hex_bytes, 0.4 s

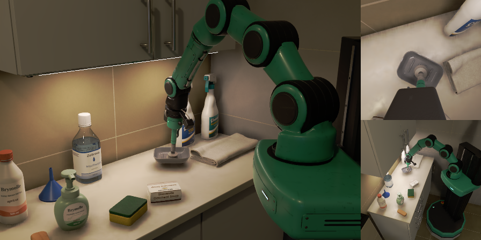R -27 504 1260, -7 97 25, 84 -8 53, 0. Camera 534, 0 28 96, 100 0 0

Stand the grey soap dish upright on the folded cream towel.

732AFD69A8988154A8FFF
